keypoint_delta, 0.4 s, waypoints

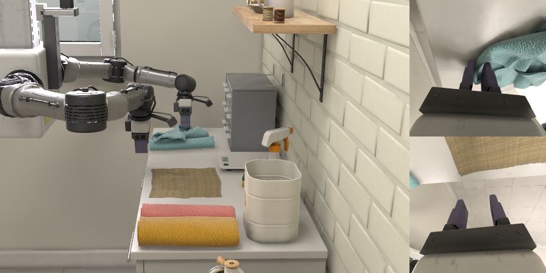R -194 547 1730, -1 97 26, 4 26 -97, 46. L -73 632 2267, 1 94 -35, 3 -35 -94, 18. Base. Camera 1481, 0 29 96, 100 -1 0

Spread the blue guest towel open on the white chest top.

R500500502500501497500499496 L501498500499496490498504513 B500499500
